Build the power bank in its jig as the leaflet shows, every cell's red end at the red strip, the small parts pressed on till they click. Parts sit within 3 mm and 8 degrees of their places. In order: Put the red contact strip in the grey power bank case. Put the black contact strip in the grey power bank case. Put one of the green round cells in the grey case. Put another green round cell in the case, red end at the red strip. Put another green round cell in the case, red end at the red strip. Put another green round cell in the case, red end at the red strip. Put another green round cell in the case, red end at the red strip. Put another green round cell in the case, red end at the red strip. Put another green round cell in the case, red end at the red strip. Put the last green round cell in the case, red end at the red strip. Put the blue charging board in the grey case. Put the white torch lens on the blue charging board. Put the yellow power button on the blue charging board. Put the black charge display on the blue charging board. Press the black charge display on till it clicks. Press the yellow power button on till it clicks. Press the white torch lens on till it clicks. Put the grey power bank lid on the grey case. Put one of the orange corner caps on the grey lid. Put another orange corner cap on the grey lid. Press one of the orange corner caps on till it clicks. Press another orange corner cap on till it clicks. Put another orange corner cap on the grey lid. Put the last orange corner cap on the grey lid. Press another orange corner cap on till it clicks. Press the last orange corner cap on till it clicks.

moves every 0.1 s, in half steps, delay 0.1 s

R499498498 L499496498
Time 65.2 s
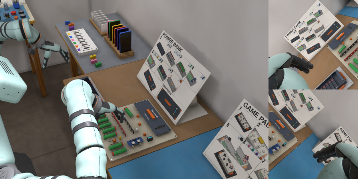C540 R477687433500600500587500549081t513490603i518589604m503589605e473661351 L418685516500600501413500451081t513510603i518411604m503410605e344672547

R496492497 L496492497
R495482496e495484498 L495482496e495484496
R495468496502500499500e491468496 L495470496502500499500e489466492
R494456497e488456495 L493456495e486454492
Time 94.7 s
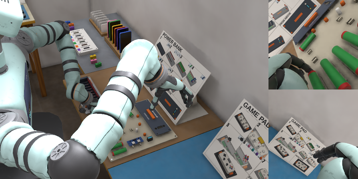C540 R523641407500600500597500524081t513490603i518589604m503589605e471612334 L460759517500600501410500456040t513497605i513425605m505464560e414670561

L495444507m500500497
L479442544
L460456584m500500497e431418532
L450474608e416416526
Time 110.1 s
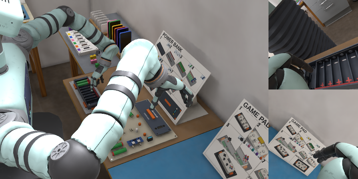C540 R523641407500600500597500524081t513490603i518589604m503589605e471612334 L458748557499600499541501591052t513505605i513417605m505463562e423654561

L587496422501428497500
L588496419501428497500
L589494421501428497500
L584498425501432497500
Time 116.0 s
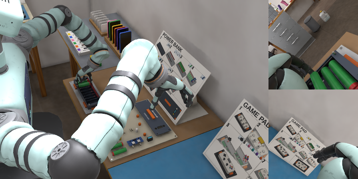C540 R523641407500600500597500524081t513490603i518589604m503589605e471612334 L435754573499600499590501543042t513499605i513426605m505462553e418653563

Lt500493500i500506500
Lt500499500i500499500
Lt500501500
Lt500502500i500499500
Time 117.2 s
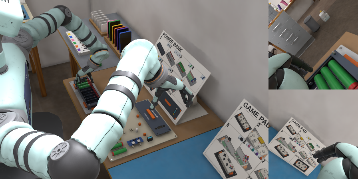C540 R523641407500600500597500524081t513490603i518589604m503589605e471612334 L435755573499600499590501543056t513508604i513417605m505464560e418653563

L503484489
L511462471
L524460441
L540474407
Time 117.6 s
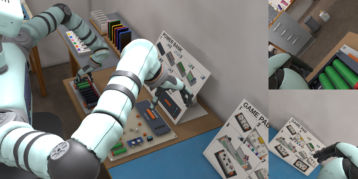C540 R523641407500600500597500524081t513490603i518589604m503589605e471612334 L437750569499600499590501543052t512505605i513417605m505464562e418648563

L550488388500500500500e540492482
L553494381e551500476
L551496382e553508473
L551498382e558518468
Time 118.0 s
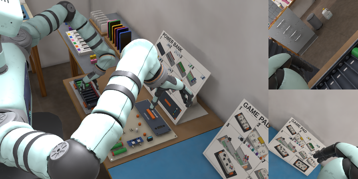C540 R523641407500600500597500524081t513490603i518589604m503589605e471613334 L448748545499600500590501543052t512504605i513417605m505464562e428648559

L553496381e559520462
L550496380499498498500e559520458
L546498385e560520451
L543504392
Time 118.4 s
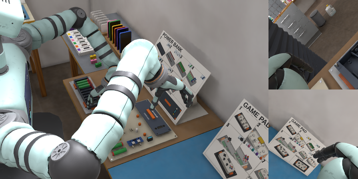C540 R523641407500600500597500524081t513490603i518589604m503589605e471613334 L459748519500600500590500543052t512504605i513417605m505464562e441652549

L536510413
L523518443499500498500
L511518471
hold
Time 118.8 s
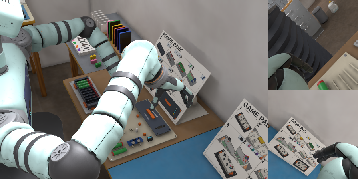C540 R523641407500600500597500524081t513490603i518589604m503589605e471612334 L466751503500600500590500543052t512504605i513417605m505464562e448657541

L497500499
hold
hold
L498514501
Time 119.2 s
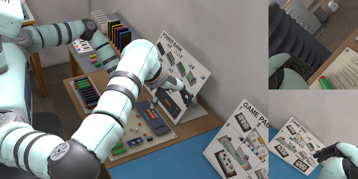C540 R523641407500600500597500524081t513490603i518589604m503589605e471612334 L466752502500600500590500543052t512504605i513417605m505464562e448657541

L500528500
L500528500
L498520501
L498508501
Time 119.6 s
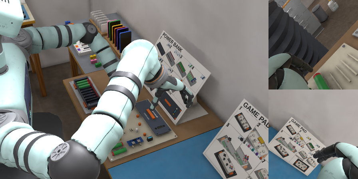C540 R523641407500600500597500524081t513490603i518589604m503589605e471612334 L467757502500600499590501543052t512504605i513417605m505464562e449662539

L497500499
hold
hold
Lt500498500i500503500
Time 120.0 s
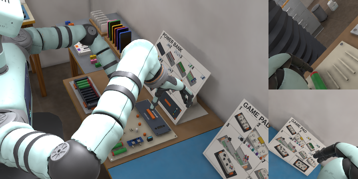C540 R523641407500600500597500524081t513490603i518589604m503589605e471612334 L467758502500600499590500543051t513504605i513418605m505464562e449662539

Lt500496500i500506500
hold
Lt500496500i500505500
Lt500496500i500505500
Li500505500
Lt500499500i500502500
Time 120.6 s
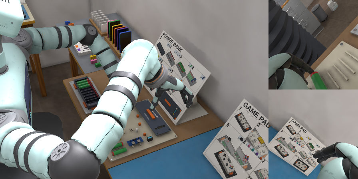C540 R523641407500600500597500524081t513490603i518589604m503589605e471612334 L467758502500600499590500543043t513499605i513424605m505464562e449662539

Lt500494501i500507501m500500499
Lt500488500i500512500m500500497
Lt501486500i501514500
Lt501486500m500500497
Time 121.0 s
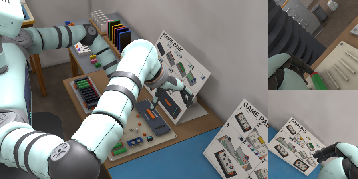C540 R523641407500600500597500524081t513490603i518589604m503589605e471612334 L467758502500600499590500543041t513499605i513426606m505463560e449662539

L497494499500498500500t501486500i501514499m500500497
L497472499500482500500t500486500
L496450505500462500500m500500497
L489448522500440500500
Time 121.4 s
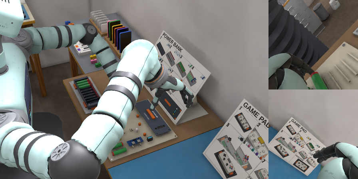C540 R523641407500600500597500524081t513490603i518589604m503589605e471612334 L467754502500600500585500552041t513499605i513426605m505463557e446659544

L481456540500424500500
L474470556497416499500i501513500m500500498
L470484565497414499500
L469494568500416500500
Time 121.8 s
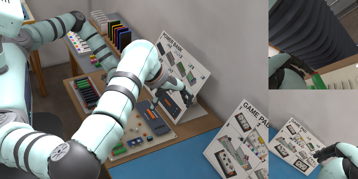C540 R523641407500600500597500524081t513490603i518589604m503589605e471612334 L462747512501600500543500590041t512498605i513426605m505463554e426653560

L469498568500416500500m500499499
L471496567498416501500
L470496565500416500500
L470496565499416498500
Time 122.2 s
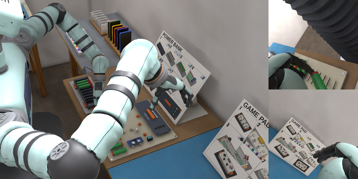C540 R523641407500600500597500524081t513490603i518589604m503589605e471612334 L456746527500600500480500598041t512498605i513426605m505463553e405649567

L468496566499416498500
L470496565500416500500
L469496563500416500500
L469498563502416499500
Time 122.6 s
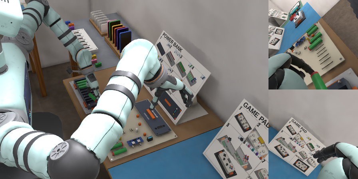C540 R523641407500600500597500524081t513490603i518589604m503589605e471612334 L449746541500600500425500566041t512498605i513426605m505462553e388644568

L469498563502416499500
L468500566500416500500
L468502566500416500500
L472504564502416499500
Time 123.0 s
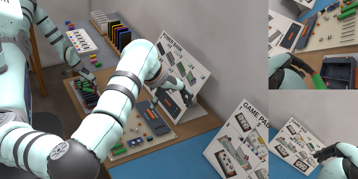C540 R523641407500600500597500524081t513490603i518589604m503589605e471612334 L444746554500600500401500516041t512498605i513426605m505462553e380643567

L473510559502420499500
L479518544502444499500
L487524526502470499500
L494516510502488499500
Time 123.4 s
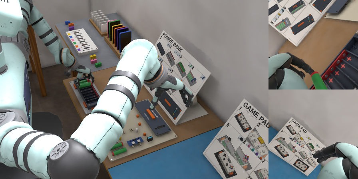C540 R523641407500600500597500524081t513490603i518589604m503589605e471612334 L438750567500600500409500459041t512498605i513426605m505462553e376645567

Lt502486500
hold
hold
L499496498
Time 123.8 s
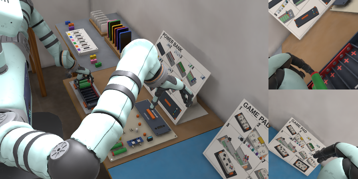C540 R523641407500600500597500524081t513490603i518589604m503589605e471612334 L437752568500600501410500457041t513498605i513426605m505462553e376646567

L499498498
L499504498
L499508498
L499508498
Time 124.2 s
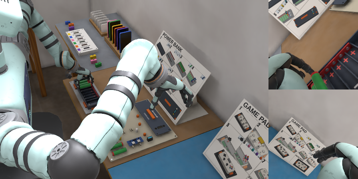C540 R523641407500600500597500524081t513490603i518589604m503589605e471612334 L437753568500600501410500457041t513498605i513426605m505462553e377647567

L499508498
hold
hold
hold
Lt500493500i500507500
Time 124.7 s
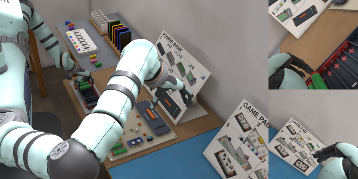C540 R523641407500600500597500524081t513490603i518589604m503589605e471612334 L437754568500600501410500457042t513498605i513426605m505462553e377649567

Lt500501500i500501500
L498496497i500499500
Lt500501500i500498500
L499496498t500501500i500498500
Lt500502500i500497500
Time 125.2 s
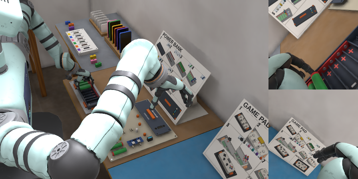C540 R523641407500600500597500524081t513490603i518589604m503589605e471612334 L437754568500600501410500457045t513500604i513423605m505462553e377649567

Lt500504500i500494500m500501503
Lm500501506
Lm500501506
Li500499500m500500505
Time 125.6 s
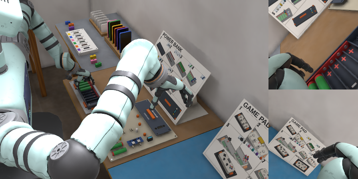C540 R523641407500600500597500524081t513490603i518589604m503589605e471612334 L438754568500600501410500457051t513504604i513417605m505464558e377649567

Lm500500504
hold
L501486490t499500500
L510466476
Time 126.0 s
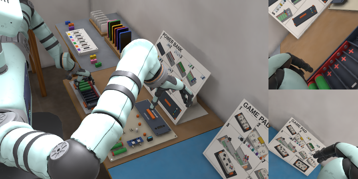C540 R523641407500600500597500524081t513490603i518589604m503589605e471612334 L438754568500600501410500457051t513504604i513417605m505464562e377649567

L523462451
L536474421
L546486401
L549494395
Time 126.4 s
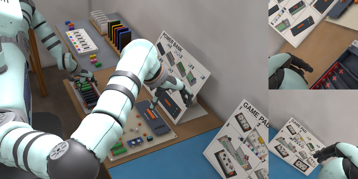C540 R523641407500600500597500524081t513490603i518589604m503589605e471612334 L445748552500600501410500456051t513504604i513417605m505464562e380650568

L548498393
L550498392
L548496393
L546494394e565584477
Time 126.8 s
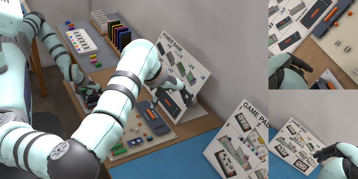C540 R523641407500600500597500524081t513490603i518589604m503589605e471612334 L457748529500600501410500456051t512504604i513417605m505464562e390668566

L546494394e574582468
L548496393e576586455
L546500399e571582447
L542504410e565570443
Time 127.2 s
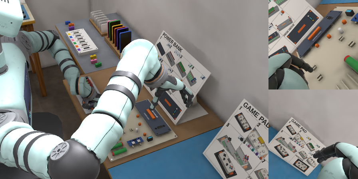C540 R523641407500600500597500524081t513490603i518589604m503589605e471612334 L467748506500600501410500457051t512504604i513417605m505464562e406686557

L531510432e548552450
L520518457
L509516479
L501506493
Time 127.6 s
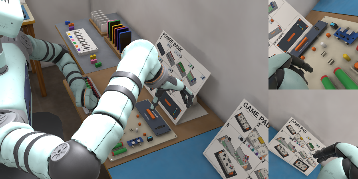C540 R523641407500600500597500524081t513490603i518589604m503589605e471612334 L473752495500600501410500457051t512504604i513417605m505464562e413695549

hold
hold
hold
L500514500
L500530500
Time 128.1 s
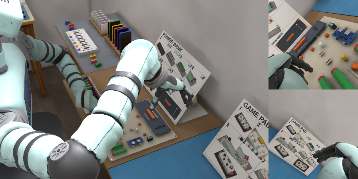C540 R523641407500600500597500524081t513490603i518589604m503589605e471612334 L473752495500600501410500457051t512504604i513417605m505464562e413696548

L498530501
L498520501
L497510499
hold
